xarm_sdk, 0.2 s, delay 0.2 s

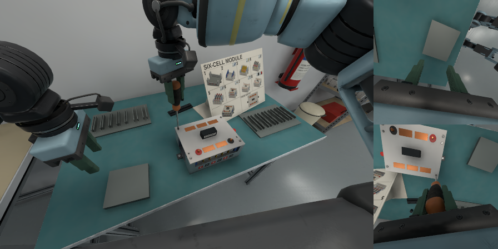R 516 -28 250, -2 -2 -100, -58 82 0, 29. L 371 195 192, -1 0 -100, -98 -21 1, 52. Base. Head -9 47. Camera 185 -12 476, 67 -10 -73, -15 -99 0
right.set_servo_cartesian([515.9, -28.5, 250.0, -179.8, -1.7, -144.8])
right.set_gripper_position(223)
left.set_servo_cartesian([370.7, 194.6, 192.2, 179.5, 0.2, -78.0])
left.set_gripper_position(404)
base.move(0.0, 0.0, 0.0)
head.move(-8.7, 47.0)

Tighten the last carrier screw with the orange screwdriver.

right.set_servo_cartesian([516.2, -25.0, 245.0, -179.4, -1.3, -198.3])
right.set_gripper_position(0)
left.set_servo_cartesian([371.4, 194.6, 192.3, 179.5, 0.2, -78.0])
base.move(0.0, 0.1, 0.0)
